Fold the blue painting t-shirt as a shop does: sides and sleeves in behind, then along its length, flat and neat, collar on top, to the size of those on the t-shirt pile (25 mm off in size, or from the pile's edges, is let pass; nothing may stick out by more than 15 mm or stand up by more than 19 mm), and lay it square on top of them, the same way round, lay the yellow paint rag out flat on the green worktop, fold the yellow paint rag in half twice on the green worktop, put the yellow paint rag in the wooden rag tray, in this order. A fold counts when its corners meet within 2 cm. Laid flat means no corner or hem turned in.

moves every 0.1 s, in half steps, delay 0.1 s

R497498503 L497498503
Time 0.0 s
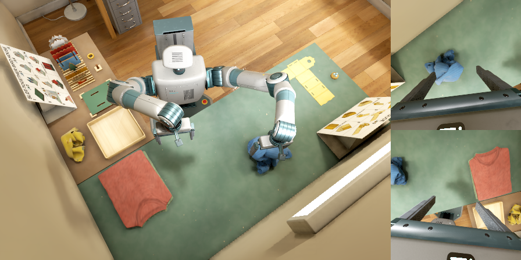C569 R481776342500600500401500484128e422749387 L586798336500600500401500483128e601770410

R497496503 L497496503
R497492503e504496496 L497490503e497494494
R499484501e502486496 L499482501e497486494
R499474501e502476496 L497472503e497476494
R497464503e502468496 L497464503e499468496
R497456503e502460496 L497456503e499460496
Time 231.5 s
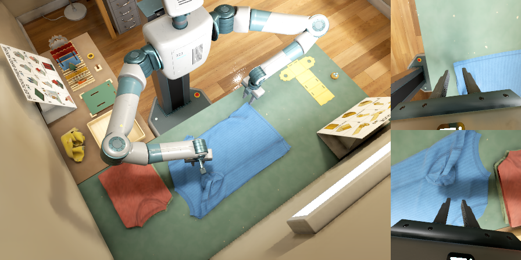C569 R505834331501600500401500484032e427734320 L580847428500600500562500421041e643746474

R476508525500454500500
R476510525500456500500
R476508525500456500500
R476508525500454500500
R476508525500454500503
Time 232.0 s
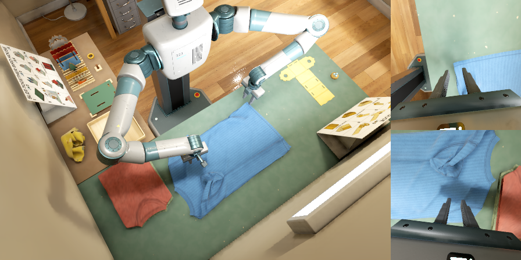C569 R501836336501600500412500452032e424735320 L580847428500600500562500421041e643746474

R478510526500454500500e492502500
R476510527500454500500
R476510525500454500500
R475510526500456500500
R476508525500456500500
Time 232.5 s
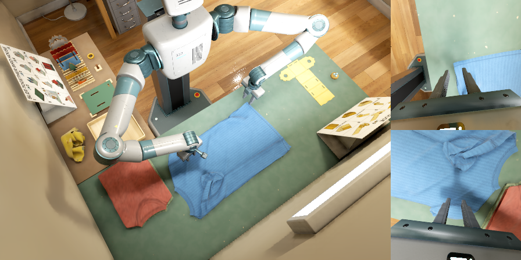C569 R496839341501600500434500425035e421736320 L580847429500600500562500421041e643746474

R478508526500456500505
R479510525500454500500
R479510525500454500500e499500501
R479510525500454500500e496506501
R476508525499454501500e489514500
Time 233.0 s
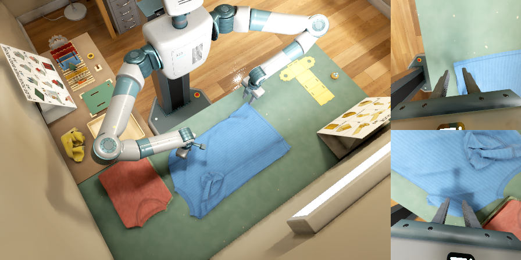C569 R492841346501600500463500407040e419736321 L580847428500600500562500421041e643746474

R476508525499456501500
R475508526500456500500
R476510525500456500500
R476510525500454500500e487518501
R476510525500454500500
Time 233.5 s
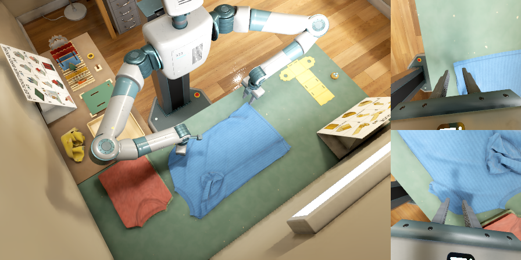C569 R487843351501600500496500400040e416740321 L580847428500600500562500421041e643746474

R476510527500454500500
R476510527500454500500e484526501
R478510526500456500504e486532502
R479510525500456500500
R476510525500456500500
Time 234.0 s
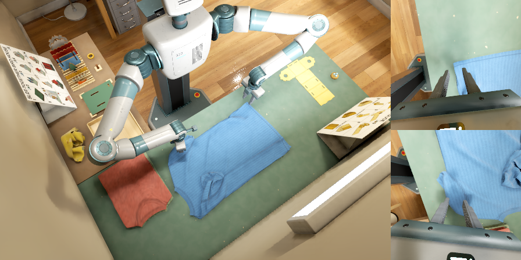C569 R482846356501600500529500404044e412745321 L580847428500600500562500421041e643746474

R476508525500454500500
R478508523500458500500
R481506521500464500500
R487504515500474500503e493514501
hold
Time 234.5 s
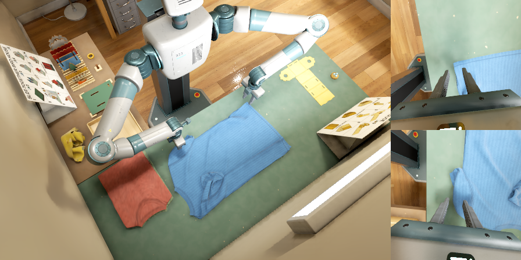C569 R478848360501600500556500417047e410746321 L580847428500600500562500421041e643746474

R497500506500494500495
hold
hold
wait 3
R496520498 L499522501
R492544494 L497544500
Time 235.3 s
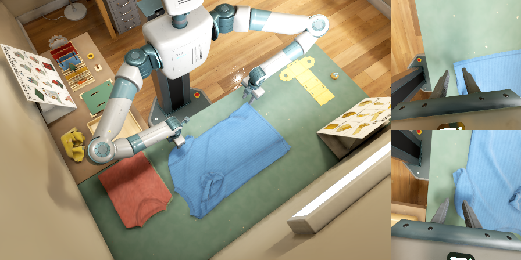C569 R478848361501600500558500419042e410748321 L580847428500600500562500421041e643746474

R489562491 L496564501
R490564490e487562504 L497564500e499572501
R493550496 L497550503
R494534500 L500534503
R499520501 L500520503
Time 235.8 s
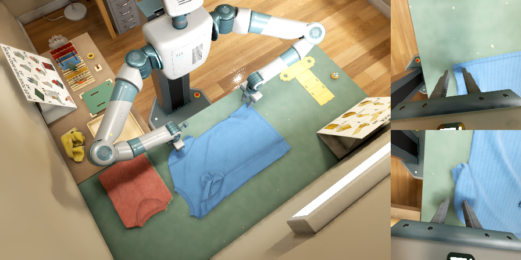C569 R476860359500600501558500419042e408758322 L580859428500600501562500421041e643758473

R499516501 L500516500
hold
R499506501499500501495 L500504500500498500494
R500504500 L500500500
R500504500500500500494 L501500499500500500494
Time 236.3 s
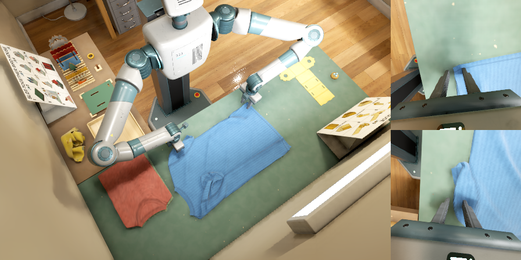C569 R476862359501600500558499419037e408759322 L580862428500600500562500422035e643760473

R500504497 L503500497
R500504497501500501494 L502500496500500500494
R502504496 L502500496
R500504497501500501493 L502500496500500500495
R502504496 L503498497
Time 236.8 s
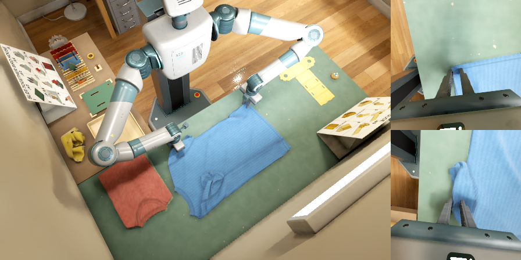C569 R477862358501600500558499419018e408759322 L581862427500600500562500422018e643760472

R500504497500500500495 L503498497500500500494
R502504496 L502498496
R500504497501500501496 L503498494500500500496
R502504496
R500504497501502501495 L503500497500500500495
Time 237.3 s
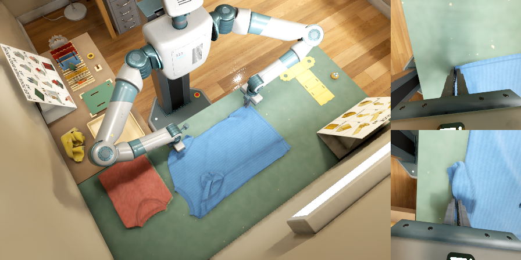C569 R477862357501600500558499419008e408759322 L581862426500600500562500422006e643759472

R502504496 L503502497
R502504496 L503502497
hold
hold
hold
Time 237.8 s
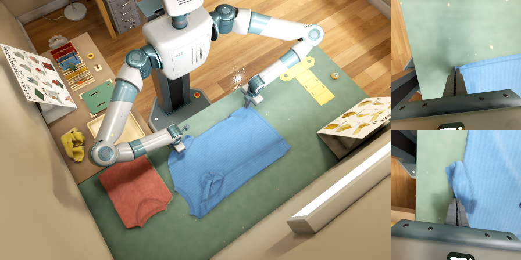C569 R478862357501600501558500418003e409759322 L582862426500600501562501422003e643759472

R499500499 L501498499
R500496497503500503500 L501496499501500501500
R502488496505500506500 L506488497507500504500
R504478496511500509500 L506480497512500508500
R506466492515500510500 L510470496515500510500
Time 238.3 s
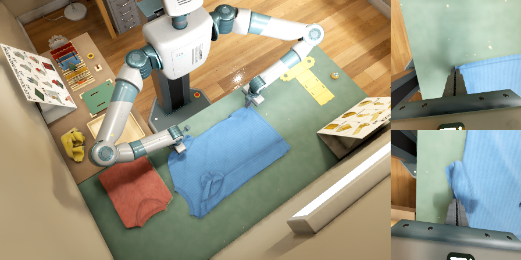C569 R478860356498600503558504418003e410757321 L583861425498600504562504422003e643757472

R507458490519500512500 L512464495518500513500
R510454485521500513500 L513462493521500513500
R516458482521500513500 L516464488521500513500
R521464475521498513500 L519470482521500513500e493476471
R524472470519500512500 L524476475519500512500
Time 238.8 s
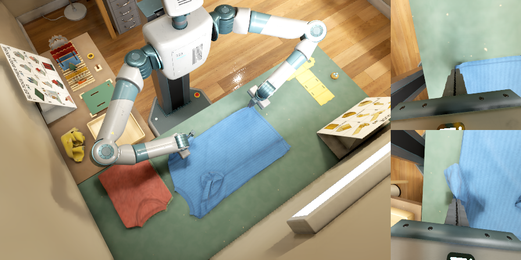C569 R481852352488598518557521420003e414751320 L586853423488598518561522424003e643751470

R527476464518500513500 L525480471519500512500
R528480460517500512500 L528484468517500512500
R528480460517500512500 L527484467517500512500
R527482458517500512500 L528486466517500512500
R530484459514500509500 L528490466514500509500
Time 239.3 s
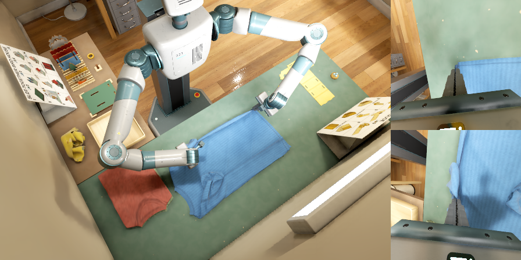C569 R487848343480593531554537424003e423750319 L592850416479593531558537428003e641750463

R531488457e550500495 L530494464510500507500
R533492456504500502500 L530498464
R531496454501500501500 L530498464
R533500453 L528500466
R534504452 L530500464
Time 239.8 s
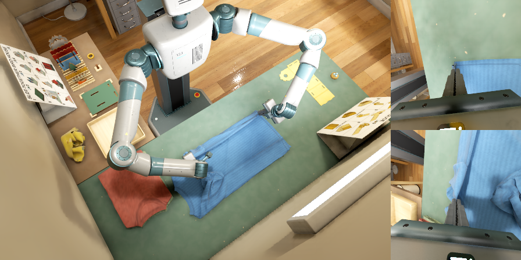C569 R494846333477591536553542426003e432750318 L599849408476590535557542430003e639751457

R536506453 L530502464
R534510455 L529506467
R531512457e547512500 L527510467
R530516459 L524514467e486508464
R530518461 L524516467
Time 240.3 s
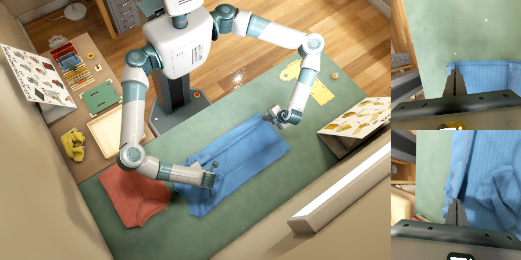C569 R501849323477591536553542426003e441753318 L605851400476590535557543430003e637754452

R531520463 L525516468
R528520466 L522518471
R525518468 L519514474
R518514472 L515512478
R513508479 L511508482
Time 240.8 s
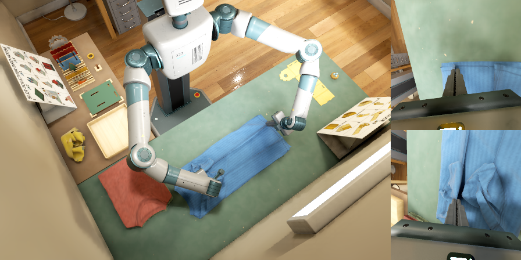C569 R507853315477591536553542426003e449757318 L610855393476590535557543430003e635756446

R509504486 L508504488
R506502492 L504502493
hold
hold
hold
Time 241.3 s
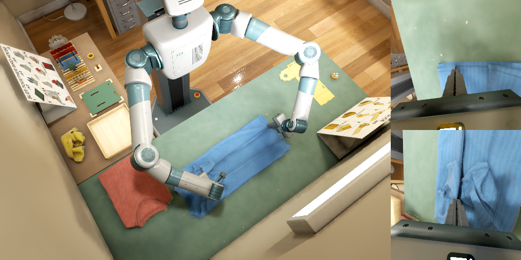C569 R509854313477591535553542426003e451758319 L611856391476591535557542430003e634757444

hold
R499498501
hold
R500502500 L500500500
R501506499 L501504499
R502508496 L503506497
R500508494 L503508497
R500508494 L501508499
R502510496500500500515 L501510499501500499514
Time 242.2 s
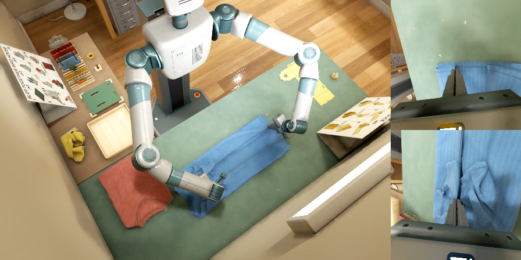C569 R509856312477591535553542426003e452759319 L611857391476591535557542430003e633758443

R501506499500500500509 L503506497501500499509
R501502499500500500504 L503500497500500500511
L500496497
R500494500 L499494499499500499505
R503488497500500500503 L503488494
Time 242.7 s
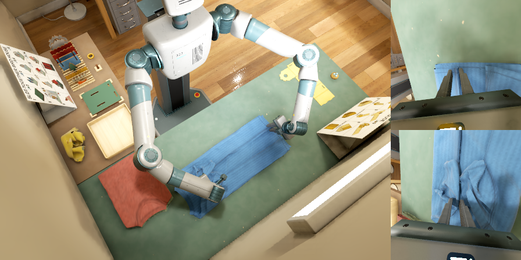C569 R510857311477591535553542426022e453760319 L612858390476590535557543430025e633759443

R507478490500500500506 L507478490500500500503
R510474485 L510472485
R511470482 L513470482
R512470481 L512470481
R512468481499500499504e527488502 L512470481499500499504
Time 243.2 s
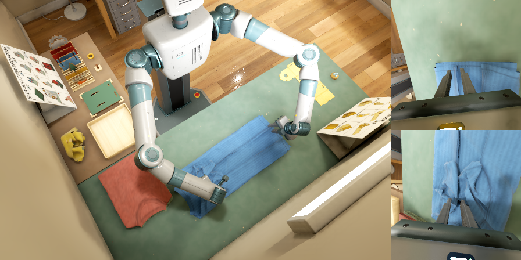C569 R512853308477591536553542426028e456759319 L614854387476590535557542430028e632757441

R506462489494500497500 L510462490494502497500
R497450503486500491500 L510448505486504491500
R490440515479502487500 L508436517479506487500
R485432519477502484504 L506428524475506485504e529436566
R485430519477504484500 L506428524475506485500
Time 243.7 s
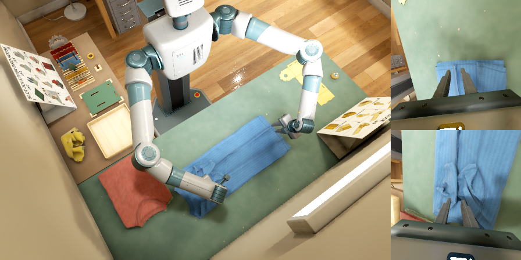C569 R512842308483595526555531422036e447749318 L617843387483595526558531424036e636748449

R487432515477502484500e435440501 L511428523476504486500
R488432517478502485500 L512430522476506486500
R488432519478502485504 L511430523476506486504
R488430522477504484500 L509428524475506485500
R488430522477504484500 L509428524475506485500
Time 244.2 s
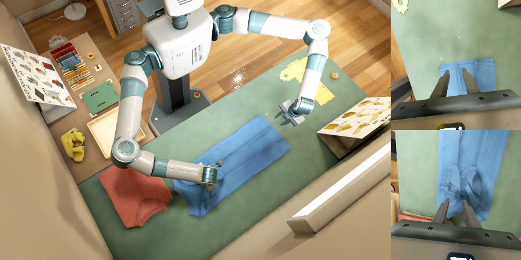C569 R510829311494599510556512418040e431736319 L619829391494599510557512418040e641737466

R489444518481502488500 L508442517481504488500
L504466510
hold
hold
R499500499
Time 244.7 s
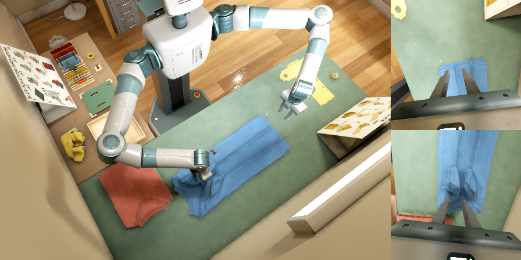C569 R508820314500600500555499417040e425732320 L620820393500600500555500417040e642734474

hold
hold
hold
L500498503
L500498503
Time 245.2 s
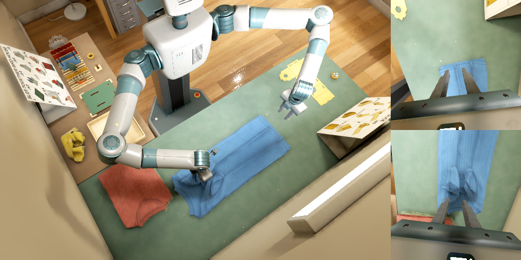C569 R508820313500600500555500417040e425732320 L620820393500600500555500417040e642734474

hold
hold
hold
B504500506
B514502521
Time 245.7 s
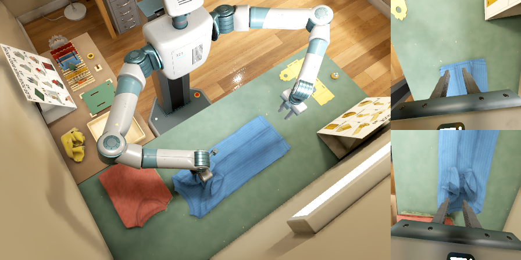C569 R509820313500600500556500417040e427732320 L621820394500600500556500417040e642734475

B526504539
B534505552
B537505556
B534505550
B524504537
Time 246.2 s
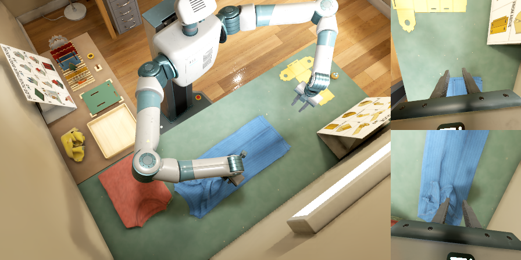C569 R550821308500600500569501428040e466732301 L646821407500600501569501428040e651734491

B511502518
hold
hold
hold
hold
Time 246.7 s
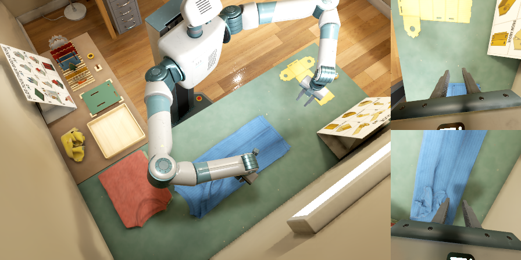C569 R554820310501600500571500430040e473732299 L647819412500600500571500430040e652733495

hold
hold
hold
hold
hold
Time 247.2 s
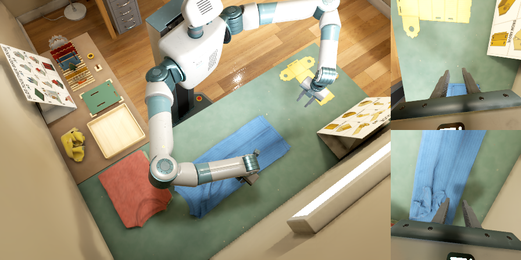C569 R555820309500600500571500430040e473732299 L648820411500600500571500430040e652734495

hold
hold
hold
R511498509500508500500 L490502501500508500500
R526500519500518500500 L482506501500518500500
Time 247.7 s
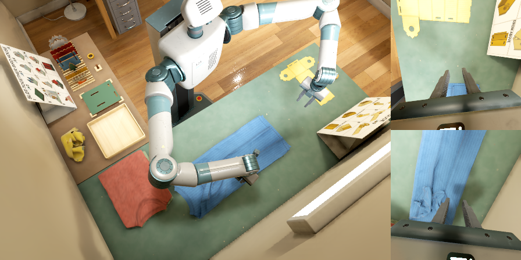C569 R556820309500600500571500429040e473732299 L648820411500600500571500429040e652734494

R544500530500528500500 L473514500500528500500
R557502537500536500500 L469518499500536500504
R564500539500540500500 L466520499500540500500
R565502540500542500504e577494518 L463518499500542500497
R565502540499540499500 L462518497500540500500
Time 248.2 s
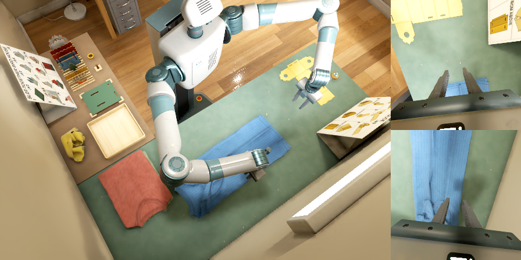C569 R568821316500600500550500414044e487732301 L642824411500600500550500414042e653736493

R565502540499540499497 L462518497500540500500
R566502542499540499500 L462518497500540500500e501506480
R565502540501542499500 L463518496500542500500
R566502542501542499500 L463518496500542500500
R566502542501542499500e575502531 L463518496500540500500
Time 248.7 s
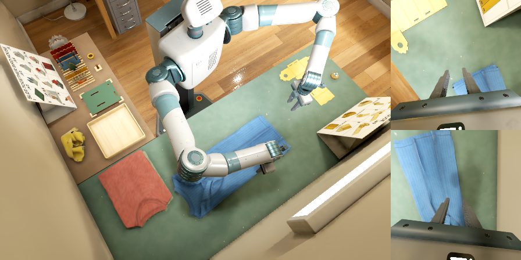C569 R582822325500600500522500402041e502731306 L634829410500600500522500402041e653737489

R566502542500540500500 L463518499500540500500
R566498542499540499505 L463518499500540500504
R564498542499540499500 L463520499499542501500
R562500540499540499497 L463520499499542501500
R562502540500540500500e568506541 L463520499500540500497
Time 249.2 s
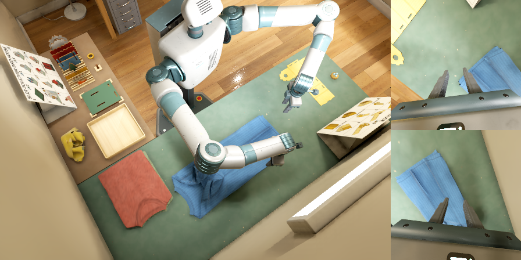C569 R597822334500600500491500400045e517731313 L627833410500600500491500400045e653740486

R562504540500540500500 L460518499500540500500
R562504540500542497500 L459518497500540500500
R561508542500542497500 L459518497500542500500
R561514542500540497500 L459518497500542500500
R561520542500540500500e565522555 L459518497500540500500
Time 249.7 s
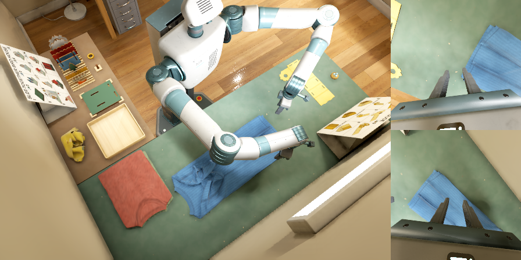C569 R611824343500600500461500408044e531733323 L619838409500600500461500408042e653742481

R559530540500540500500 L462520497500540500504e497508470
R559538540499542499500 L463520496500540500500
R558546539499540499500 L465518497500542500497
R555554539500540497500 L462518497500542500500
R555558539500540497500 L461520496500542500500
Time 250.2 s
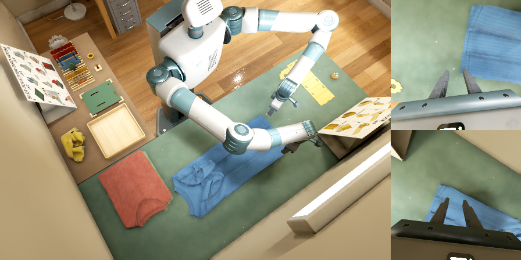C569 R624833351499600500435500424044e544741335 L611842408500600500435500424043e653744475

R555560539500542497500e560556567 L462520494500540500500
R555558539499540499500 L463520496500540500500
R554554537499538499500 L465518497500536500500
R540542531499530499500 L472514499500530500500
R526528522499520499500 L479508498500520500500
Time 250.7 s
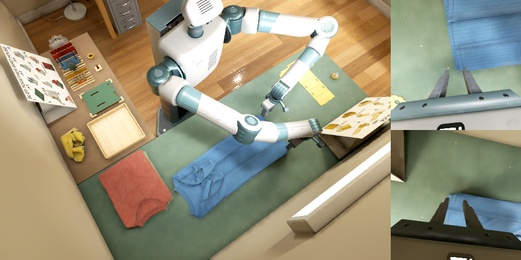C569 R636845359499600500416500445044e556752349 L604847408500600500416500445043e652746469

R512514510499510499500 L487502498500512500500
hold
hold
hold
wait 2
R496496498 L499500499
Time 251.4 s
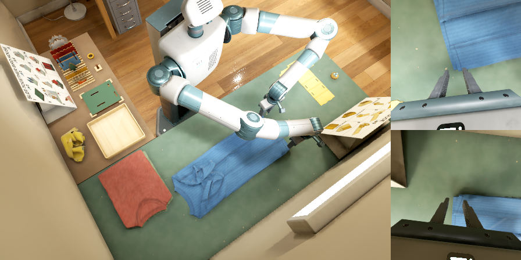C569 R639848360500600500414500449044e557754352 L603847407500600500414500450043e652746468

R494496497 L497500497
hold
hold
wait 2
R494522503 L497522500
R494546503 L497546497
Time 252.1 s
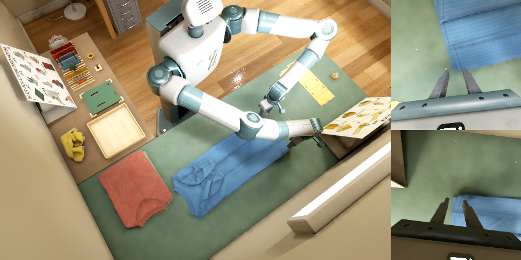C569 R638847360500600500414500449044e557755352 L603847407500600500414500450043e652747468

R493564501 L497564494
R494564500 L499564493
R494550500 L499548496e496530487
R496532501 L497532500
R496518501 L497520500
